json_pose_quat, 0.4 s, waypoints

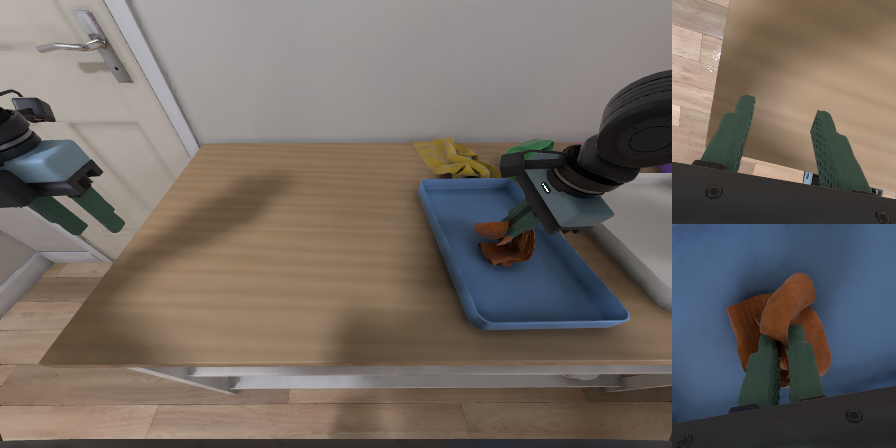R 501 -313 839, 18 1 -98, 98 3 18, 8. L 461 361 891, 0 0 -100, 8 -100 0, 45. Base. Head 0 49. Camera 240 0 1143, 66 0 -75, 0 -100 0
{"right": {"position": [0.501, -0.313, 0.839], "rotation": [0.062, 0.694, 0.714, 0.065], "gripper": 0.008}, "left": {"position": [0.461, 0.361, 0.891], "rotation": [0.001, 0.999, 0.042, 0.000], "gripper": 0.045}, "base": [0.000, 0.000, 0.000], "head": [0.000, 0.849]}

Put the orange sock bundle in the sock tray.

{"right": {"position": [0.498, -0.331, 0.822], "rotation": [0.062, 0.694, 0.714, 0.064], "gripper": 0.005}, "head": [-0.001, 0.848]}
